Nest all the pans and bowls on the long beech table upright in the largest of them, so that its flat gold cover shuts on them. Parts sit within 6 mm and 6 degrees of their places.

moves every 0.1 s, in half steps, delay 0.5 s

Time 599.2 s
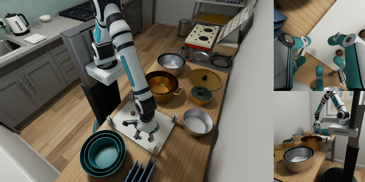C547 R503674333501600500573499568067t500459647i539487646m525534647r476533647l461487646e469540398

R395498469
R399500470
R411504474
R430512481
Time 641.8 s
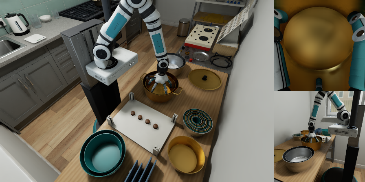C547 R539698438500600501573500568158t500404639i588470645m554572646r446573646l412470645e499542440

Rt500475486
hold
hold
hold
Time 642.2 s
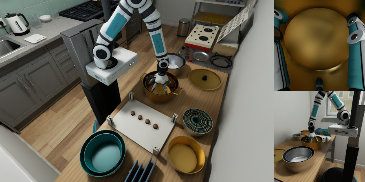C547 R539698438499600500573500568158t500406640i587472647m554574647r446574646l412472645e499542440

hold
R498494500
R498482500
R498466500
R498456500
R496458499
R498466500
R498480500
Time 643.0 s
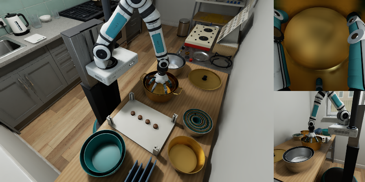C547 R539698438499600500573500568158t500405641i587471647m554573647r446573646l412471646e499542440

hold
hold
R498476500
R498448500
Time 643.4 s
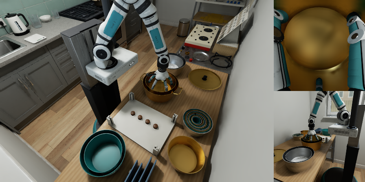C547 R539690438500600500573500568158t500405641i587471647m554573647r446573646l412471646e492537441

R500422498
R509410495
R536416487
R564432480
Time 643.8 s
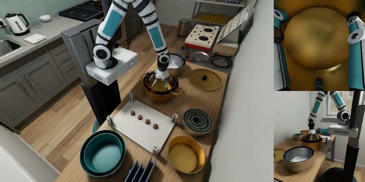C547 R539688438500600500573500568158t500405641i587471647m554573647r446573646l412471646e490536441

R585462473
R598486469
R602496467
R600496467
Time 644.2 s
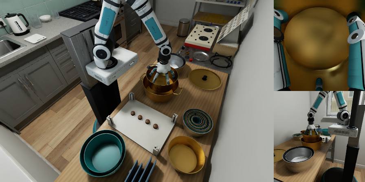C547 R541672437500600500573500568158t500405641i587471647m554572647r446573646l412471646e478530441

R598496469
R598496469
R600496469
R600496469
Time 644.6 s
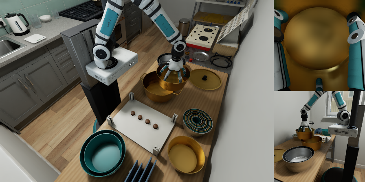C547 R561665432499600500573500568158t500405641i587471647m554572647r446573646l412471646e484533440

R598498469
R596504468
R585528473
R568554478
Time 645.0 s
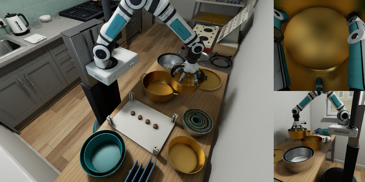C547 R583665425499600500573501568158t500405641i587471647m554572647r446573646l412471646e499542436

R538580488
R513594494
R498588500
R496572501
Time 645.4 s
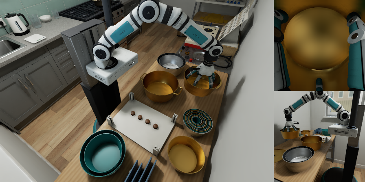C547 R605667419499600500573501568158t500405641i587471647m554572647r446573646l412471646e513556433

R498550502
R498534500
R496522499
R496516499
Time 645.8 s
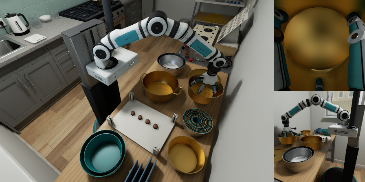C547 R612686416499600500573501568158t500405641i587471647m554572647r446573646l412471646e523573431

R496508499
hold
hold
R498498502t500488493i532490475m520530474r483525480l470490477
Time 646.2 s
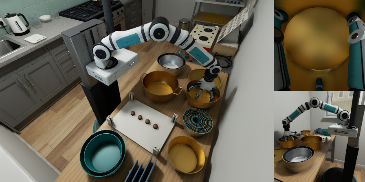C547 R613697416500600500573500568158t500404641i587471647m554572647r446574646l412471646e526579430

Rt500492497i525493483m515523482r487519487l477492485
Rt500498501i512497493m507512492r494509495l489496494
R498498500t500503504i501500498m500502498r499500500l499499499
Rt500504504i499501499m498499500r501498501l502500500
Rt500504504
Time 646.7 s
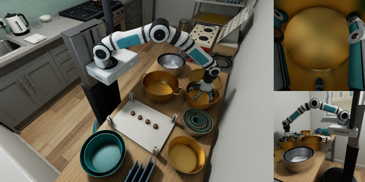C547 R612699416499600500573500568158t500404641i587471647m554572647r446574646l412471646e527581430

Rm499499501l502500501
Rt500501501
hold
R496480499t500504500i496501500m497496500r502496500l504501500
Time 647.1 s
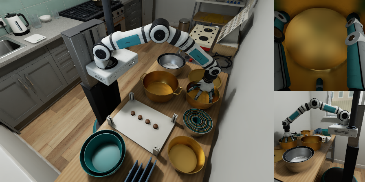C547 R612699416499600500573501569158t500407644i587472647m554574646r447574646l412472646e527582430

R496452499t500507500i493502500m495493500r504494500l508502500
R496420501t500510500i491503500m494491500r506492500l510503500
R495400503t500510500i490503500m497495500r504495500l510503500
R489400520i496501500m497496500r503496500l504502500
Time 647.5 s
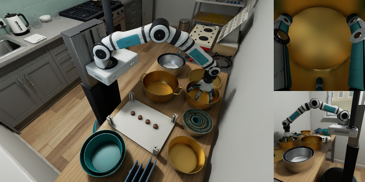C547 R613699416500600500573500568158t500410647i586473647m553573646r447573646l414472646e527581430

R478416547t500499500i496501500m498497500r502497500l503501500
R468440572t500499500
R459470591t500500499
R454490598t500501500i498501500m498497500r502497500l503501500
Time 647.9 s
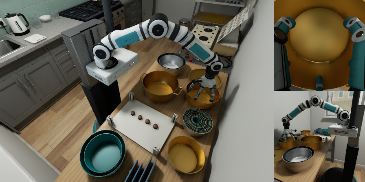C547 R612687417500600500573500568146t500419647i577475647m547565647r453566647l423475647e525575431

R454498600t500508501i487504501m492489501r508488501l513504501
R456498600t500501500i499500500m499500500r500499500l501500500
R454498600i503499500m502503500r498503500l497499500
R454496600i507498499
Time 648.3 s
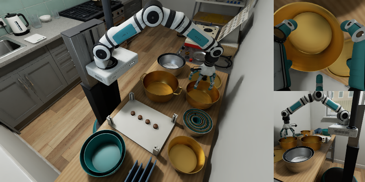C547 R608671428500600500573500568138t500421647i572477647m545562647r455562647l427476647e518562436

R454498602
R456498602
R456498600
R456498600
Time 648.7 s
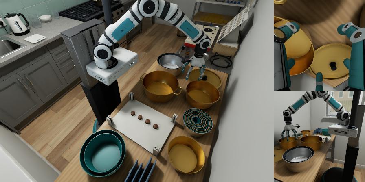C547 R598671450500600499573500568127t500426647i567478648m541557647r458557647l433478647e512554445

R454498600
R454496600
R454496600
R459504593
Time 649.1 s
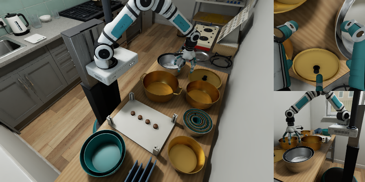C547 R589671472500600499573500568136t500424647i572477647m544561647r455561647l428476647e507550455

R466518578
R476528553
R486530526
R495522507
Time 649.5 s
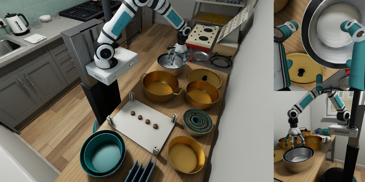C547 R579671494500600499573500568136t500424647i572477647m545561647r455561647l428476647e502548464

hold
hold
R498496500
hold
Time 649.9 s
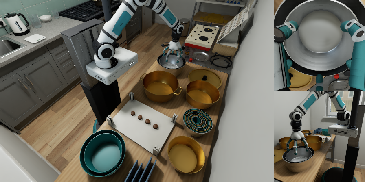C547 R573676509500600499573500568136t500424647i572477647m545561647r455561647l428476647e501549472

hold
R498516500
R498536500
R498556498
R498566498
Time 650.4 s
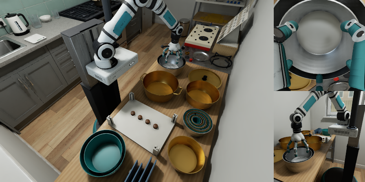C547 R573678509500600500573500568136t500424647i572477647m545561647r455561647l428476647e502551473

R498566498
R498558500
R496544499
R496526499
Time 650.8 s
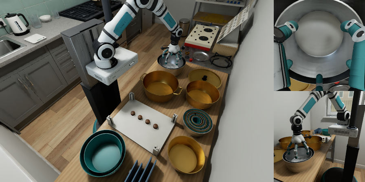C547 R573683509500600500573500568136t500424647i572477647m545561647r455561647l428476647e503553474

R498510500
hold
hold
hold
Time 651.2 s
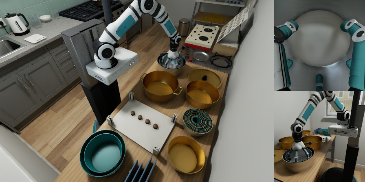C547 R573697509500600500573500568136t500424647i572477647m545561647r455561647l428476647e509560476

Rt500493499i506498499m504506499r496506499l493498499
Rt500479494i520493494m513517494r487517494l479493494
Rt500469487i533489487m520528487r480527487l467490487
Rt500469483i533489483m520528483r480528483l467489483
Ri530490484m519527483r481527483l469490483
Rt500473486i531490483m520527482r480527482
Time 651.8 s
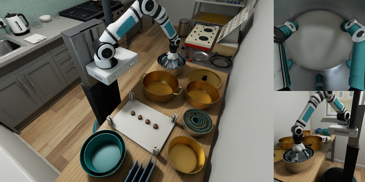C547 R573700509500600500573500568136t500424647i572477647m545561647r455562647l428476647e510562477

Rt500466479i536490477m523533476r477533476l464490476
Rt500462474i541489471m526538469r474538469l459489470
Rt500458469i545488464m529542462r471542463l455488464
Rt500455464i549487458m531545455r469545456l451487458
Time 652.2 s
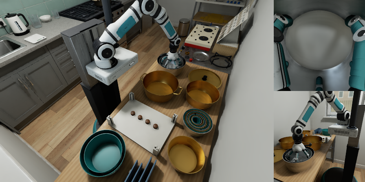C547 R573699509500600500573500568156t500412643i582472646m550568646r450568646l418472646e510562477

Rt500472483i539491473m525538469r475538469l460491472
Rt500480490i540491472m524538470r475538470
Rt500475487
Rt500471485l461489472
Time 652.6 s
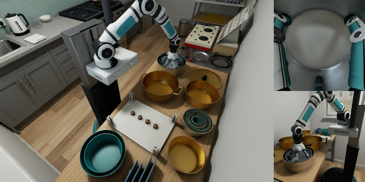C547 R573699510500600500573500568155t500410643i582471647m550567649r450567649l418471648e510562477

Rt500469483i540488471r475534471l460487471
Rm525536470
Rt500468482
hold
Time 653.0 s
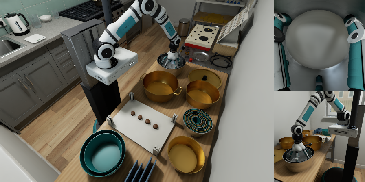C547 R573699509499600500573501568155t500411643i582472648m550567650r450568649l418473649e510562477

hold
hold
R498496498
R498486498
R498470500
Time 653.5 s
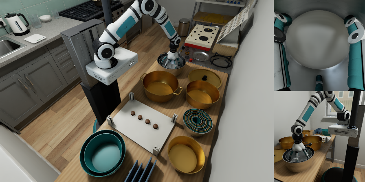C547 R573699509500600500573501568155t500410644i582472648m550567650r450567650l418472649e510562477

R498456500
R498456500
R498466500
R498480500
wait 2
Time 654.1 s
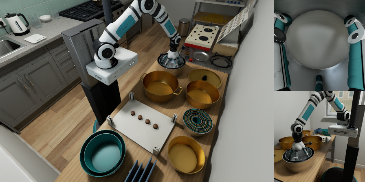C547 R573695509500600500573500568155t500411644i582473648m550567650r450567650l418472649e509560476

hold
R498474500
R498448498
R499420496
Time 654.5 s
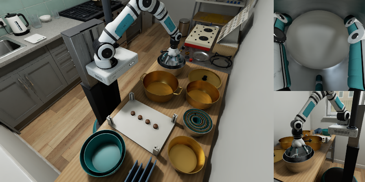C547 R573690509500600500573500568155t500411644i582473648m550567650r450567650l418472649e506557475

R502408490
R511412465
R524430437
R534460414
R539484405
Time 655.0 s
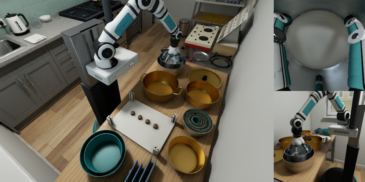C547 R573685509500600500573500568155t500411644i582473648m550567650r450567650l418472649e504554474

R540496401
R540496399
R538496399
R538496401
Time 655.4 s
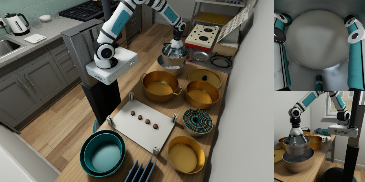C547 R576667502500600500573500568155t500411644i582473648m550567650r450567650l418472649e499546467

R538496401
R538496401
R538496401
R540496401
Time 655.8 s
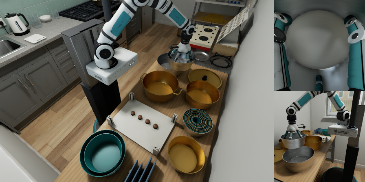C547 R585666481500600500573500568155t500411644i582473648m550567650r450567650l418472649e502547459

R538496399
R538496399
R538496401
R539502403
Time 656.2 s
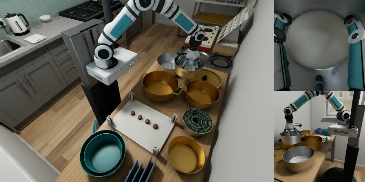C547 R594666459500600500573500568155t500411644i582473648m550567650r450567650l418472649e507550450

R534524412
R528550425
R517576454
R505592481
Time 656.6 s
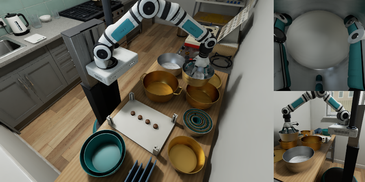C547 R603666438499600500573500568155t500411644i582473648m550567650r450567650l418472649e513555441

R496590497
R496576501
R498552502
R498534502
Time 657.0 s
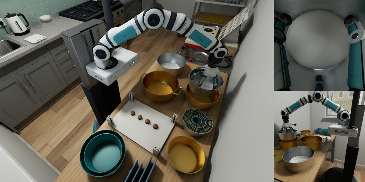C547 R612672419499600500573500568155t500411644i582473648m550567650r450567650l418472649e520566432

R498522502
R496518501
hold
hold
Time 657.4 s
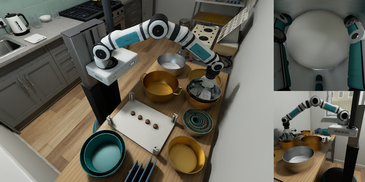C547 R613691416499600500573500568155t500411644i582473649m550567650r450567650l418472649e525577430

R498498500
hold
Rt500493499i501501498m501503497r499503496l500502498
Rt500497501i497502498m499500497r501500496l503503498
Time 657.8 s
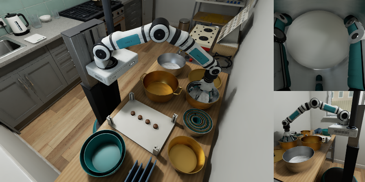C547 R613698416500600500573500568155t500411644i582473649m550567650r450567650l418472649e527581430

Rt500500502i494503498m497497497r503497496l507504498
Rt500505502i490504500m496495498r504495498l510504500
R496500499t500508501i496501500m499499499r502498499l504501500
Rt500511501i497501500m498498500r502497500l503501500
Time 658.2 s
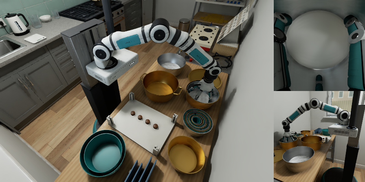C547 R613698416499600500573501568155t500411644i582472648m550567650r450567650l418472648e527581430

Rt500509500i500500499m500501500r501500500l499500500
Rt500512503i479507502m487482502r513482502l521507502
Rt500499500i499500500m500500499r501499500l501500500
Rt500500499m501501499l499500499
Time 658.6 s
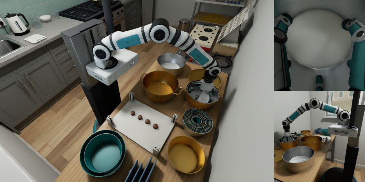C547 R613698416500600500573500568147t500412646i575476647m546563647r454563647l426476647e527581430

Rt500499498
R496496499
hold
hold
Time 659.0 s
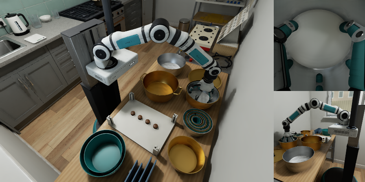C547 R613699416500600500573500568126t500425648i565479648m541556648r460555648l434479648e527581430

hold
R496466501t500499500l499500500
R496432501t500496500i504499500m502503500r498503500l496499500
R498406502t500493500i507498500m504506500r496506500l493498500
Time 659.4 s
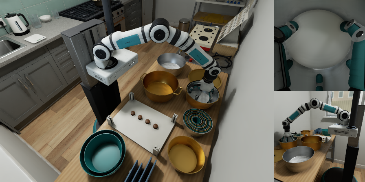C547 R613698416500600500573500568135t500424647i572476647m544561647r456561647l428477647e527581430

R493400509t500490500i510497500m506509500r494509500l490497500
R483408534t500490500i510497500m506509500r494509500l490496500
R472426562
R463456583m502502500l497499500
R457482596
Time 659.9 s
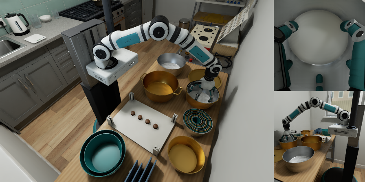C547 R613692416500600500573500568137t500423647i573476647m545562647r455562647l427477647e525577431

R454496600
R456498600
R456498600
R454498602
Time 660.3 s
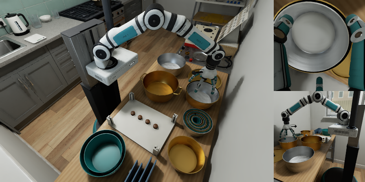C547 R609673424500600500573500568158t500411646i585472647m552572647r448572647l415472647e519564435

R454498602
R456496600
R454498600
R454498600
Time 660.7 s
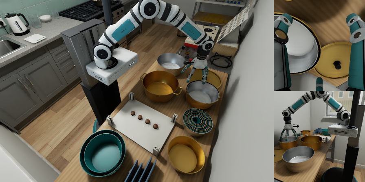C547 R600671445500600499573500568158t500411647i585472647m553572647r448573647l415472647e513555444

R454498600
R456496600
R456498600
R456500598
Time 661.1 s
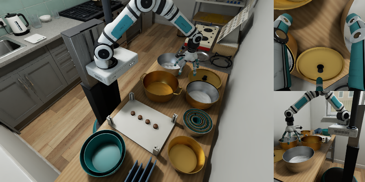C547 R591671467500600499573500568158t500411647i585472647m553572647r448573647l415472647e507550454

R460510585
R467522568
R482530540
R494528515
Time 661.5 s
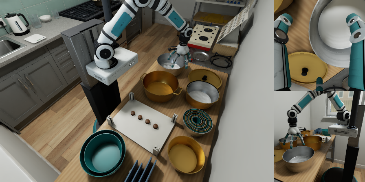C547 R581671489500600499573500568158t500411647i585472647m553572647r448573647l415472647e503548463

R498516502
hold
hold
R498514500
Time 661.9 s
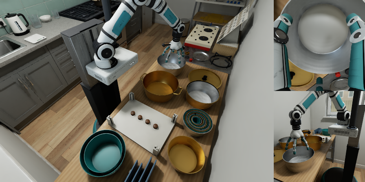C547 R573674507500600499573500568158t500411647i585472647m553572647r448573647l415472647e500549471

R498532500
R498552498
R498564498
R498570498
